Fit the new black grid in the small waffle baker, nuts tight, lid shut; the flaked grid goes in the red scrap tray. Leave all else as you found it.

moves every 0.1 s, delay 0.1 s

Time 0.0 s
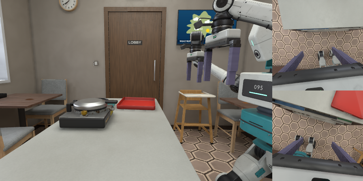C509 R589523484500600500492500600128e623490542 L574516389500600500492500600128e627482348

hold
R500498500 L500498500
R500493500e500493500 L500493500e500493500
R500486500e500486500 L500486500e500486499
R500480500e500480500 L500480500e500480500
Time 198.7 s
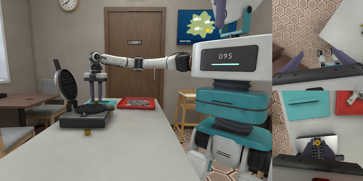C509 R439555475499600500600501492038e505497512 L554481320500600500434500575128e621447319

R500500500500451500500
R499500500500451500500
R499500500500451500500
R500500500500450500500e499497499 Le500500501
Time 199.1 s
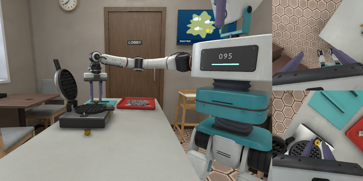C509 R439555475499600499578501562038e505497512 L554481320500600500434500575128e621447319

R501500500501450500500
R500499500501451500500
R500500500500451499500
R500500500500450500500
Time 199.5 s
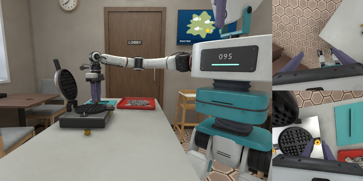C509 R439555475500600499515501599038e504496511 L554481320500600500434500575128e621447320

R500500500500454500500
R500500501500472500500
R500500500500490500500
hold
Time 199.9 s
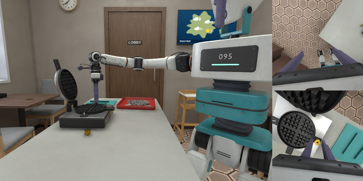C509 R439555475501600499470501595038e504496511 L554481320500600500434500575128e621447320

R500500500
R500500500500500500462
hold
hold
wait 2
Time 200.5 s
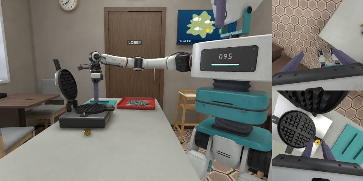C509 R439555475501600499470501595026e504497511 L554481320500600500434500575128e621447320

hold
R500500501500503500500
R500500501500518500500
R500501501500533500500
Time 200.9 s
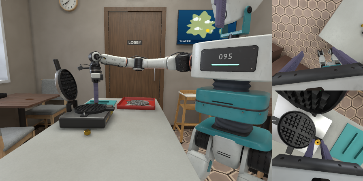C509 R439555475500600499481501598025e504497511 L554481320500600500434500575128e621447320

R500501501500540500500
R500501501500541500500
R500501501500541500500
R500501501500541500500
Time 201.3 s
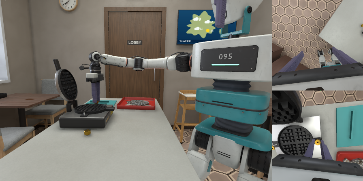C509 R439555475500600499541501591025e505497512 L554481320500600500434500575128e621447320

R500500501500540500500
R500500501500539500500
R500500501500532500500
R500501501500525500500
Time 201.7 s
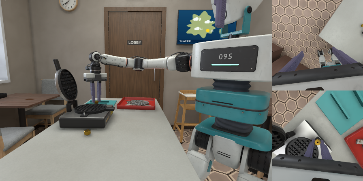C509 R439555475499600499583501555025e505497512 L554481320500600500434500575128e621447320

R500501501500529500500
R500501502500537500500
R500502502500541500500e500497500 Le500500501
R500502502500542500500
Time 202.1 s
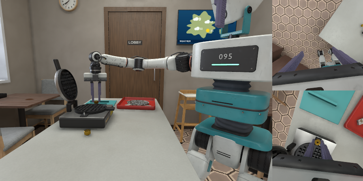C509 R439555475499600499600501506025e505496512 L554481320500600500434500575128e621447320

R500502502500542500500
R500502501500542500500
R500502501500543499500
R500502501500543499500
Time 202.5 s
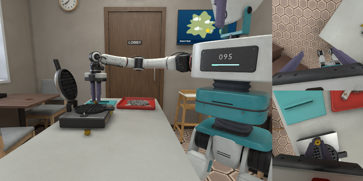C509 R439555475499600500584500445025e504496511 L554481320500600500434500575128e621447320

R500502501500542500500
R500501501501542500500
R500501501501542499500
R500501501500542500500
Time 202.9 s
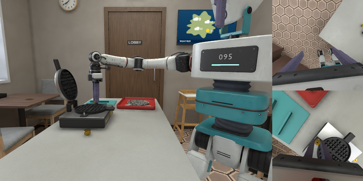C509 R439555475500600500534500406025e504497511 L554481320500600500434500575128e621447320

R500501501500542500500
R500501501500543500500
R500501501500543500500
R500500501500540500500
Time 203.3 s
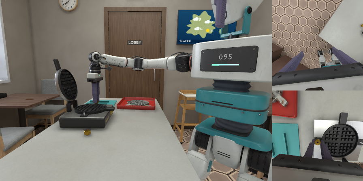C509 R439555475500600500470500404025e504497511 L554481320500600500434500575128e621447320

R500501501500532500500
R500501501500525500500
R500501501500529500500
R500501501500536500500
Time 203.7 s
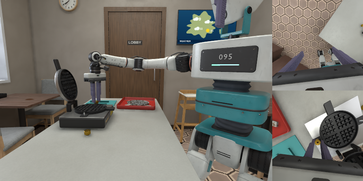C509 R439555475500600500431500428025e504497511 L554481320500600500434500575128e621447320

R500501501500540500500e500497500 Le500501500
R500502500500541500500
R500501501500541500500
R500501501500541500500
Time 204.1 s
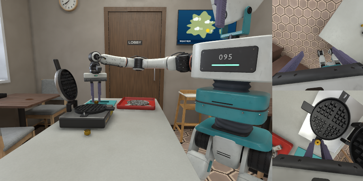C509 R439555475500600500402500481025e504497511 L554481320500600500434500575128e621447320

R500501501500541500500
R500502501500541500500
R500502501500541500500
R500502501500538500500
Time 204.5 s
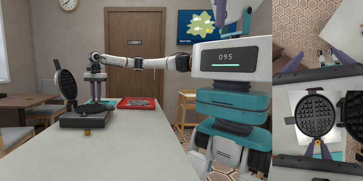C509 R439555475500600500409500542025e504497511 L554481320500600500434500575128e621447320

R500501501500523500500
R500501501500508500500
hold
hold
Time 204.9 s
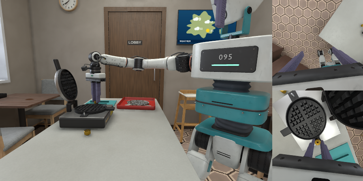C509 R439555475500600500420500560025e504497511 L554481320500600500434500575128e621447320

R500501501500500500514
R500501501500499500513
hold
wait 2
R500500499500500500500
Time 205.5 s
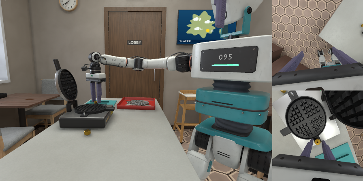C509 R439555475501600500420500560038e504497511 L554481320500600500434500575128e621447320

R500500499500497500500
R500500499500479500500
R500499499500460500500
R500499500500452500500
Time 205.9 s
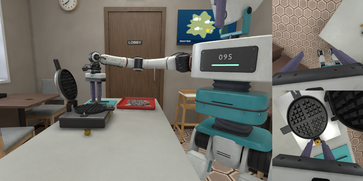C509 R439555475501600500409500541038e504497511 L554481320500600500434500575128e621447320

R500500500500451500500
R500500500500450500500
R500500500500450500500
R500500500500450500500
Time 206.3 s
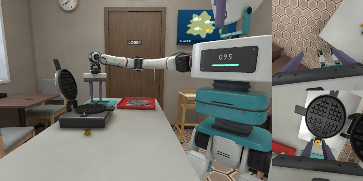C509 R439555475501600501405501468038e504497511 L554481320500600500434500575128e621447320

R500500499500451500500
R500500499500451500500e500497502
R500500500500450500500
R499500501500450500500
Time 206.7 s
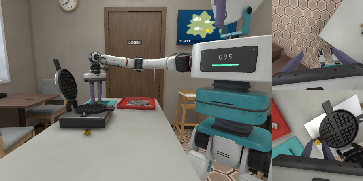C509 R439555475500600501453501412038e504496511 L554481320500600500434500575128e621447320

R500501501500451500500
R500500500500451500500
R500500501500450500500
R500500500500450500500
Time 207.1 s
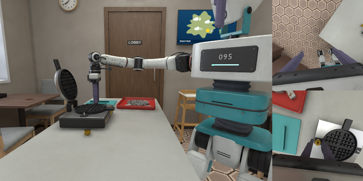C509 R439555475500600501526501403038e504497511 L554481320500600500434500575128e621447320

R499500500500451500500
R499500500500451500500
R500500500500451500500
R500500500500450500500
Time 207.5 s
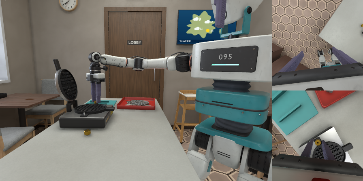C509 R439555475499600500585501447038e504497511 L554481320500600500434500575128e621447320

R500500500500450500500
R500500500500451499500
R500500500500451499500
R500500500500450500500
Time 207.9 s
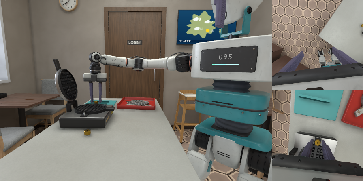C509 R439555475500600500598500520038e504497511 L554481320500600500434500575128e621447320

R500499500500450500500
R500500500500451500500
R500501500500451500500e500497502
R500501500500450500500
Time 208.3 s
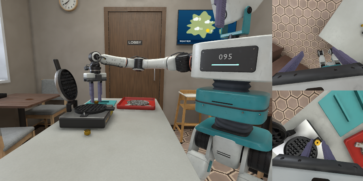C509 R439555475500600499558501582038e504497511 L554481320500600500434500575128e621447320

R500499500500450500500
R501500500500451500500
R501501500500454500500
R500501500500471500500
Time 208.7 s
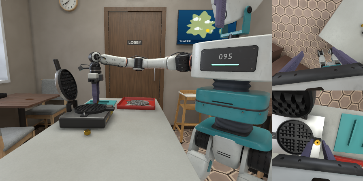C509 R439555475500600499487501599038e505496512 L554481320500600500434500575128e621447320

hold
hold
hold
hold
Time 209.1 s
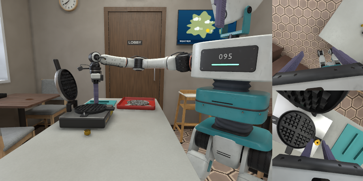C509 R439556475501600499471501596038e504497511 L554481320500600500434500575128e621447320

R501500499500500500462
hold
R500500500
hold
R500500500500503500500
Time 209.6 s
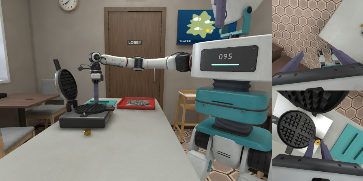C509 R439556475501600499470501596025e504497511 L554481320500600500434500575128e621447320

R500500500500517500500
R500500500500533500500
R500500500500540500500
R500499499500540500500
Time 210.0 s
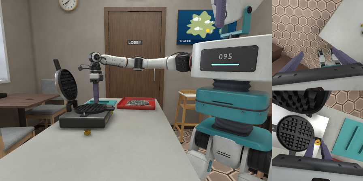C509 R439556475500600499504501600025e505497512 L554481320500600500434500575128e621447320

R500499500500540500500
R500499500500541500500
R500499500500541500500
R500499500500539500500
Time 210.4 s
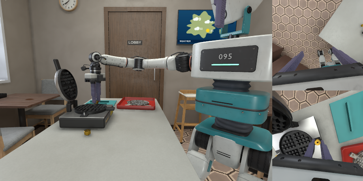C509 R439556475500600499561501579025e505497512 L554481320500600500434500575128e621447320

R500500500500531500500
R500500500500525500500
R500500500500529500500
R500499501500537500500
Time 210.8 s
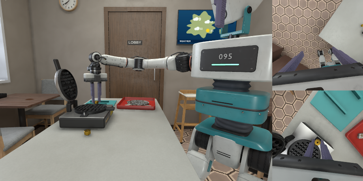C509 R439556475499600499590501543025e505497512 L554481320500600500434500575128e621447320

R500499501500542500500
R500499501500543500500e499497501
R500499500500542500500
R500499500500542500500
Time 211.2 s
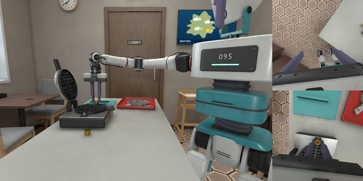C509 R439556475499600500598501482025e505496511 L554481320500600500434500575128e621446319

R500499501500542500500
R500499501500542500500
R501499501500542500500
R501499500500543500500
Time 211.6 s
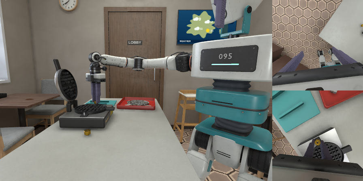C509 R439556475499600500568501427025e504497511 L554481320500600500434500575128e621446319

R501499500500543500500
R501499500500542500500
R501499500500542500500
R501499501500542500500
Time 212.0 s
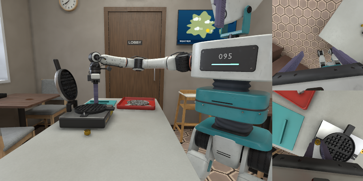C509 R439556475499600501510501401025e504497511 L553481320500600500434500575128e621446319

R501499501500542500500
R501499500500541500500
R501499500500532500500
R501499500500524500500
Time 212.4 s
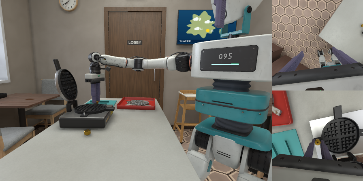C509 R439556475500600501451501413025e504497511 L553481320500600500434500575128e621446319

R501499500499529500500
R501499500499536500500
R501499500500540500500e499497501
R500499500500541500500
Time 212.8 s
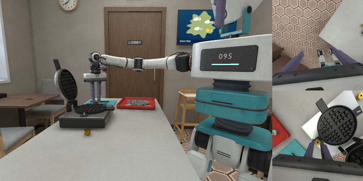C509 R439556475500600500417500445025e504497511 L553481320500600500434500575128e621446319

R501499500500541500500
R501499500500541500500
R501499500500541500500
R501499500500541500500
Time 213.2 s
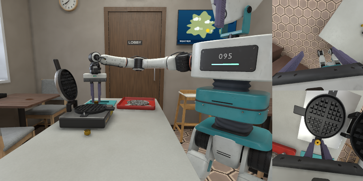C509 R439556475500600500400500504025e504497511 L553481320500600500434500575128e621446319

R501499500500541500500
R501500500500538500500
R501500500500523500500
R501500500500508500500
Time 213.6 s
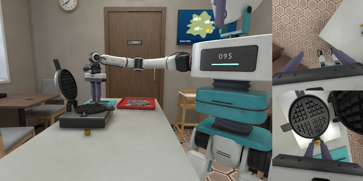C509 R439556475500600500418500558025e504497511 L554481320500600500434500575128e621446319

hold
hold
R500500500500499500515
R501500500500499500513
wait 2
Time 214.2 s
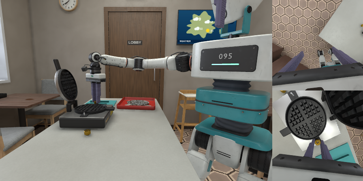C509 R439556475500600500420500560025e505497512 L554481320500600500434500575128e621446319

hold
hold
R499500500500497500500
R499500500500479500500
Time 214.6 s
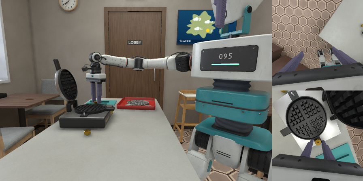C509 R439556475500600500420500559038e505497512 L554481320500600500434500575128e621446319

R499499500500460500500
R500499500500452500500
R500500500500451500500
R500500500500450500500
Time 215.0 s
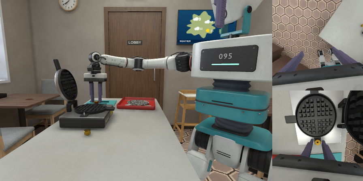C509 R439555475500600500400500505038e504497511 L554481320500600500434500575128e621446319

R500500500500450500500
R500500500500451500500
R500500500500451500500
R500500499500450500500
